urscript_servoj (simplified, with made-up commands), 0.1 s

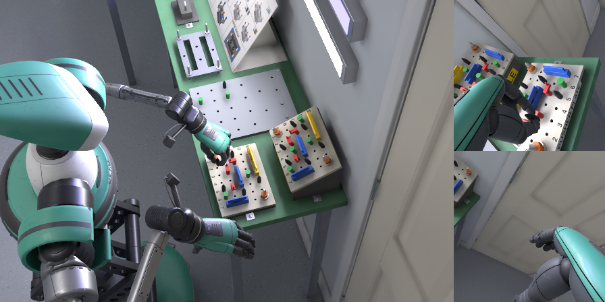R joints 101 84 -71 144 -100 87 -120, 351 -225 340, 0 0 -100, 100 0 0, 96, tips 15 -12 123, 21 106 124, 4 106 125, -13 107 122, -28 104 102. L joints -5 43 -13 132 37 -66 3, 376 164 77, 4 -1 -100, -83 55 -4, 1, tips 15 -35 124, 16 -57 125, 7 -44 66, -10 -41 58, -22 -41 53. Torso joints 333. Base. Camera 336 -831 1652, 4 55 -84, 99 -14 -4
right: servoj([1.7645, 1.4609, -1.2435, 2.5133, -1.7389, 1.5160, -2.0941])
right: rq_move(0)
right: set_thumb([0.015, -0.012, 0.123])
right: set_index([0.021, 0.106, 0.124])
right: set_middle([0.004, 0.106, 0.125])
right: set_ring([-0.013, 0.107, 0.122])
right: set_little([-0.028, 0.104, 0.102])
left: servoj([-0.0957, 0.7491, -0.2303, 2.3019, 0.6541, -1.1598, 0.0606])
left: rq_move(253)
left: set_thumb([0.015, -0.035, 0.124])
left: set_index([0.016, -0.057, 0.125])
left: set_middle([0.007, -0.044, 0.066])
left: set_ring([-0.010, -0.041, 0.058])
left: set_little([-0.022, -0.041, 0.053])
set_torso([0.333])
set_base([0.000, 0.000, 0.0000])

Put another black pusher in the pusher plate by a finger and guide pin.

right: servoj([1.7651, 1.4604, -1.2430, 2.5136, -1.7378, 1.5159, -2.0932])
left: servoj([-0.1065, 0.7181, -0.2780, 2.2383, 0.6170, -1.0986, 0.0417])
left: rq_move(255)
left: set_thumb([0.016, -0.042, 0.123])
left: set_index([0.017, -0.051, 0.124])
left: set_middle([0.007, -0.044, 0.065])
left: set_ring([-0.011, -0.042, 0.058])
left: set_little([-0.021, -0.041, 0.053])
set_base([0.000, 0.000, -0.0001])
